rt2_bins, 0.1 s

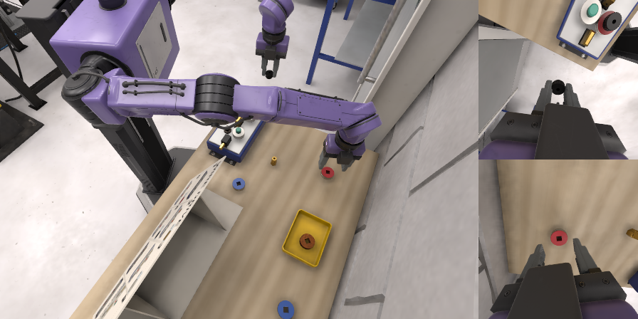R 679 -200 878, 0 0 -100, -100 -2 0, 58. L 459 90 967, 0 0 -100, -99 10 0, 26. Base. Camera 461 -618 1549, -9 51 -85, 99 13 -2

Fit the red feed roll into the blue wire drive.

0 128 128 128 128 128 128 98 128 128 128 128 128 128 255 128 128 128
